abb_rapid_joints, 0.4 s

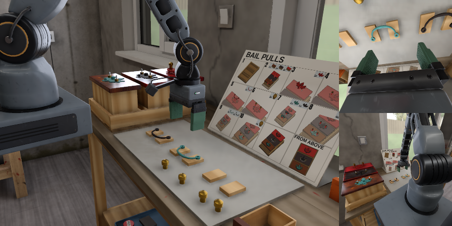R joints 32 34 115 1 31 -27, 406 -217 104, 0 1 -100, 11 99 1, 94. Torso joints 581. Base. Camera -81 -795 376, 56 76 -32, 80 -60 0
MoveAbsJ [32.2,34.3,115.1,0.5,30.8,-26.6], vmax, fine, tool0;
g_MoveTo 94.0;
Set_torso [581.0];
Set_base [0.0,0.0,0.0];

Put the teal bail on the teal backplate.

MoveAbsJ [36.2,42.2,111.6,-0.1,26.1,-30.1], vmax, fine, tool0;
